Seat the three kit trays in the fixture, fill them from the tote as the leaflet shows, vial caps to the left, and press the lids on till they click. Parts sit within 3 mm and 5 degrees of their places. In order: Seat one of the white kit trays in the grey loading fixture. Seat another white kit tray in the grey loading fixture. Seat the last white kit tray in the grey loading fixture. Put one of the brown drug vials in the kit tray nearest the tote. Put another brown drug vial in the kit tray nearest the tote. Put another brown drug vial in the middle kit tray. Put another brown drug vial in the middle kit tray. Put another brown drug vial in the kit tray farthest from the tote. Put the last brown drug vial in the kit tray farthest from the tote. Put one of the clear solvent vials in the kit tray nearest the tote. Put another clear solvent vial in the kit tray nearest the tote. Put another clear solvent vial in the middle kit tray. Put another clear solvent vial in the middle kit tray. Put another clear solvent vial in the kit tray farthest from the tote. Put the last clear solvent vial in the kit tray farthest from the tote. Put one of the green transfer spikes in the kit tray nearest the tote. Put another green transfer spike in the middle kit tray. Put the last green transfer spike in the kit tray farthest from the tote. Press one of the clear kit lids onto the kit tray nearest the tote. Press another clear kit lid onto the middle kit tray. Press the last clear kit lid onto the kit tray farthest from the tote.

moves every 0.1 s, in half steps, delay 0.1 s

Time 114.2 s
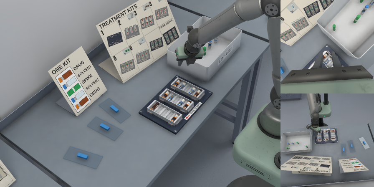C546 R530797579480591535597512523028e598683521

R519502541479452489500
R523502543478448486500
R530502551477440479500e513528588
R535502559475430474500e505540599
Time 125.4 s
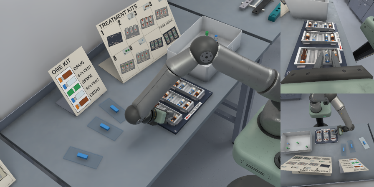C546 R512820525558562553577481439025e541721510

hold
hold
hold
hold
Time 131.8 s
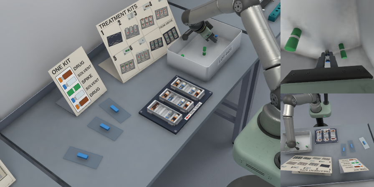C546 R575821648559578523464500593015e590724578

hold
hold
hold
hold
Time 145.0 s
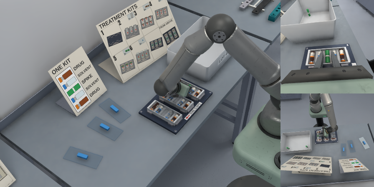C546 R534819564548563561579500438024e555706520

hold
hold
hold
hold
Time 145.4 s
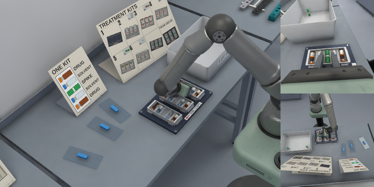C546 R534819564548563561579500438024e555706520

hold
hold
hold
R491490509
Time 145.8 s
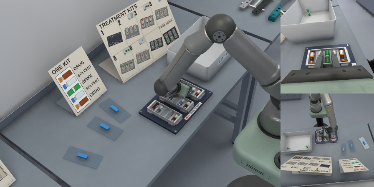C546 R534819564548563561579500438024e555706520

R480482521500500500475
R466486534
R459496540
R465508533
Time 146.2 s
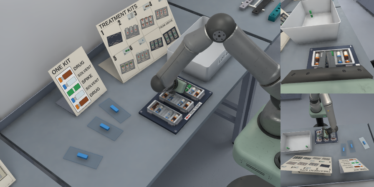C546 R530816568548563561578500438000e555707521

R477514522
R489514512
R496510503
R501504498
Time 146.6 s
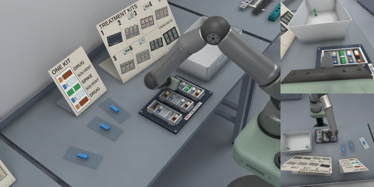C546 R524819573548563561578500438000e551711524

R504504497
R505504496
R505502496
R502500496
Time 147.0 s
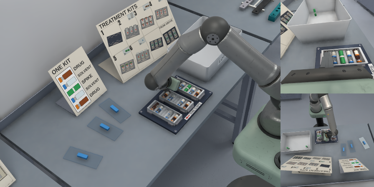C546 R525819573548563561579500438000e551711523

R501498498
R501496498
hold
hold
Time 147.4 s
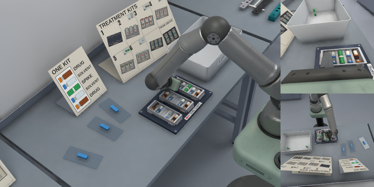C546 R525819573548563561579500438000e552711523

hold
R501476503497500501500
R501450507494502503528
R506436523480506517500
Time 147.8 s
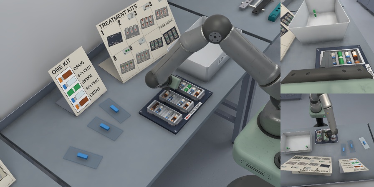C546 R525815573548564560579500438000e553709523

R508438540465508529500
R513452549456510538500
R512468551454510541500
R512478556453510543500
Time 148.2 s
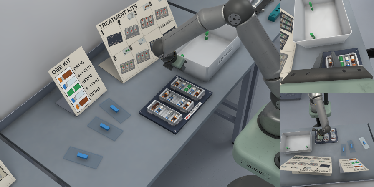C546 R527803581534587537574500433028e570697529

R513486558455510544500e577488565
R512492560456512545500
R512494560455512547500
R510500559455510547500
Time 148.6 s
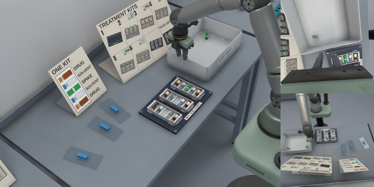C546 R530800594504600504569500427028e587694542

R511506562457510548500
R510514559459510549500
R509524556461510550500
R508540549466510543500e564574594
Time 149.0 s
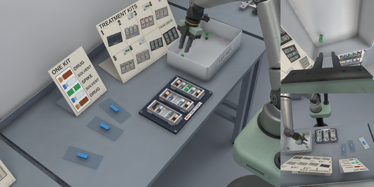C546 R532802607468591474563500422028e600701561

R506552541474508534500e552576583
R503552524485504519500e528558555
R502542510e508534529
R500522500
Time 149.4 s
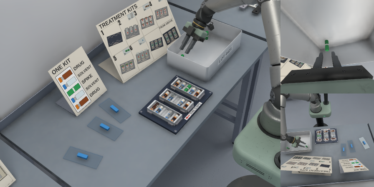C546 R533812615449578463559500420028e610715577

hold
hold
hold
R500514500
R500528500
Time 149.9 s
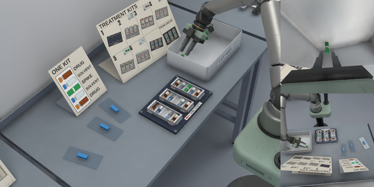C546 R533813615449578463559500420028e611717578

R500534500
R501530498
R501522498
R499514502
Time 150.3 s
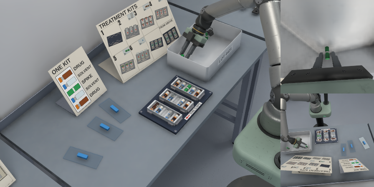C546 R533820615449578463560500420028e610720581

hold
R500502500
R501500498498500499482
hold
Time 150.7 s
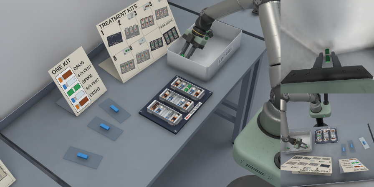C546 R533822615449578463559500420028e610721581

R500502500500500500500
hold
hold
hold
R500476500
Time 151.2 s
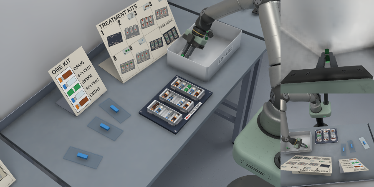C546 R533822615449578462559500420014e610721582

R500446500501500498500
R498414490507498490500
R495400479515496481500
R492404460526492466500
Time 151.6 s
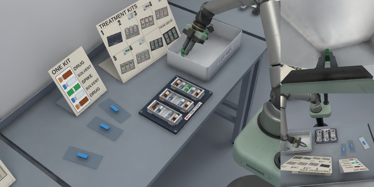C546 R533811614452580464560500420014e609714576

R489422443535490455500e448416392
R483448424539488450500e444430390
R483476412541488451500e444448395
R483500408541490451500
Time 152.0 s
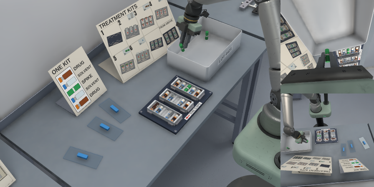C546 R531794602480597483565500424014e599696554

R483514408543490452500
R482526409544490455500
R481534411545488456500
R483536412545488456500
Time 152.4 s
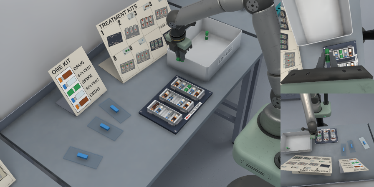C546 R527796582515598515571500429014e586692535

R481538411547490457500
R481542411545490460500
R481544411541490465500
R485542420531492475500e420554459
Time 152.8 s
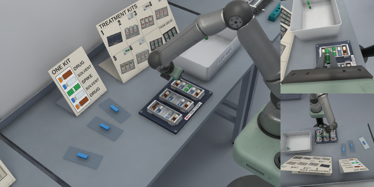C546 R523804562541578548576500435014e566698523

R489540434519496485500
R493534458
R495530475501500498500
R499518488
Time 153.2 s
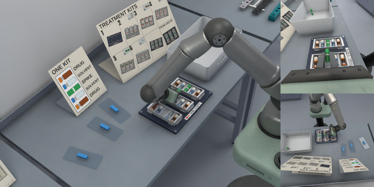C546 R520813548548563561579500438014e553708516

hold
hold
hold
R500504500
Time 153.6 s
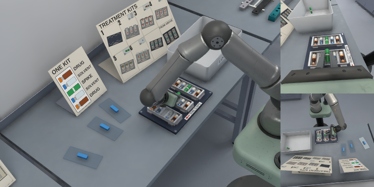C546 R520815547548563561579500438014e551709515

R500510500
R500514500
R500516500
R500514500
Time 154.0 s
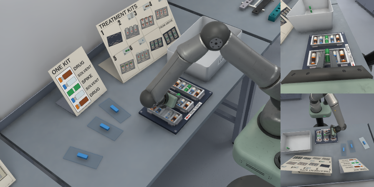C546 R520817547548563561579500438014e550710515

R500510500500500500510
hold
R500502500
hold
